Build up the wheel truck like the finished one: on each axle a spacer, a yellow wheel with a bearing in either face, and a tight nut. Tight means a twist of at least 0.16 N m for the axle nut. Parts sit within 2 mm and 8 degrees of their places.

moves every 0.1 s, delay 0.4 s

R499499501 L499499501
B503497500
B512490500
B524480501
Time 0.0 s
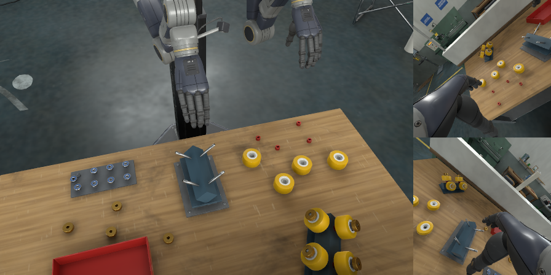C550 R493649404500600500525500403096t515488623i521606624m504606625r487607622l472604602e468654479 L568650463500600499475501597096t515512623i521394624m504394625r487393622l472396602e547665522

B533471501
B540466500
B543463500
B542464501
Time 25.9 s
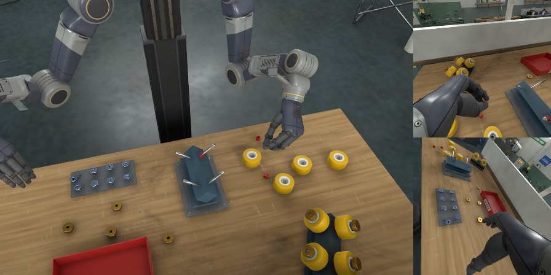C550 R370679376500600500586500449096t515488623i521606624m504606625r487607622l472604602e378666442 L538677392445582483470499595000t516458624i524447626m506450625r490460565l479461559e530682480

L480508489498501503500r500500497
L485509494l500500498
L490509498r500499497l500500498
L493508499l500500498
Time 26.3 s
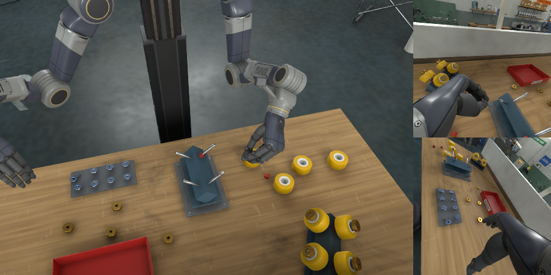C550 R370679376500600500586500449096t515488623i521606624m504606625r487607622l472604602e378666442 L523678381434573482474500597000t516455623i524449625m506452624r490460563l479461557e528682479

L495506500r500499497l500499498
L497503501
Lr500499498l500499499
Ll500499499
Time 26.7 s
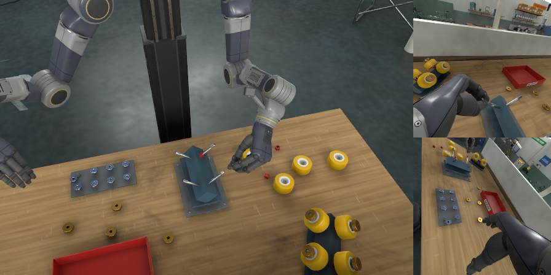C550 R370679376500600500586500449096t515488623i521606624m504606625r487607622l472604602e378666442 L517681379433572482475501597000t516455623i525449625m506452624r490459560l479461554e527682480

hold
L502499501t501487495i497508497m500505498r500499498l500499499
L505496502t501486494m500506497l500499499
L507492503i497509497r500499499
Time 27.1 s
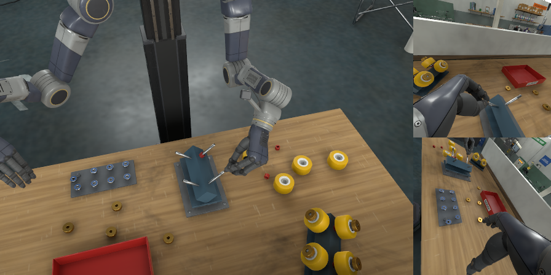C550 R370679376500600500586500449096t515488623i521606624m504606625r487607622l472604602e378666442 L515683378433572482475501597000t516455623i525449625m506452624r490458557l479459551e526682481

L504488504500501499500t500490495i498506497m499503497r500501502l500500501
L500485504500502497500t499499499i499501499m500497500r500502506l501502505
L494484505499504495500t499508501i500494500m500491501r500502509l501502508
L487484506499507493500t499507501i500495500
L479486509499509492500t499510501i500493500m500491501l500501504
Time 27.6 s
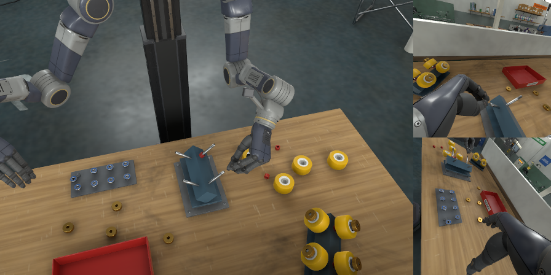C550 R370679376500600500586500449096t515488623i521606624m504606625r487607622l472604602e378666442 L517680379433572482475501597000t516455623i524449626m506452624r490457556l478458551e527682479

L473488512499510490500t499505501i500496500m500496501r500500502l500500502
L468490512498510489500t500506500i499495500m500495500
L464491511498511489500t500504500l500500501
L461493512499512488500t500504500i500496500m500496500
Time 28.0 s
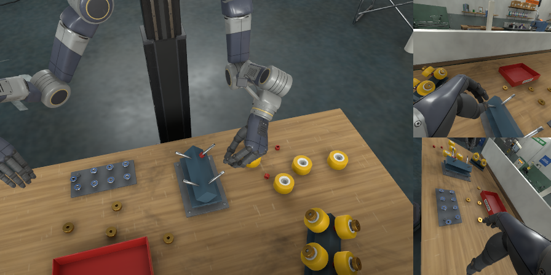C550 R370679376500600500586500449096t515488623i521606624m504606625r487607622l472604602e378666442 L513674381438577486483504598003t515461624i524444625m506444625r490459564l479460558e528681477

L459494513499512488500t500503500i500497500m500497500
L457497514498511489500t500503500i500496500m500497500
L455500514498511488500t500504500m500497500
L454503514498512488500i500497500m500497500
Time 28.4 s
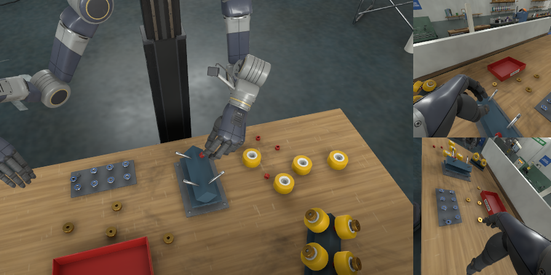C550 R370679376500600500586500449096t515488623i521606624m504606625r487607622l472604602e378666442 L496671386453588494503508600015t515468624i523438625m506438625r490459566l479461560e527680472

L455505513498512489500t500504500i500497500m500496500
L455509511499511489500i500497500
L455512510498510489500t500504500i500496500m500497500
L456515510498510489500m500497500
